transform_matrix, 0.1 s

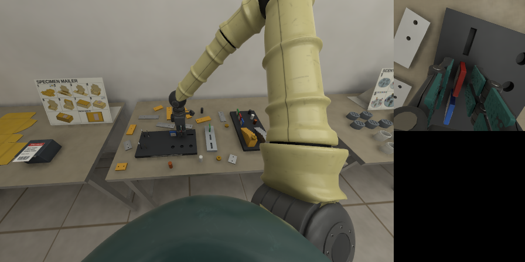R 649 -212 56, 0 0 -100, -91 41 0, 30. Base. Head -28 47. Camera 121 -38 652, 60 -32 -73, -47 -88 0
matrix: -0.407 -0.914 -0.003 0.649 -0.914 0.407 0.004 -0.212 -0.002 0.004 -1.000 0.056; gripper: 0.030
base: 0.000 0.000 0.000
head: -0.488 0.824

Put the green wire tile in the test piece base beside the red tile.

matrix: -0.362 -0.932 -0.003 0.649 -0.932 0.362 0.004 -0.213 -0.003 0.004 -1.000 0.078
head: -0.487 0.824
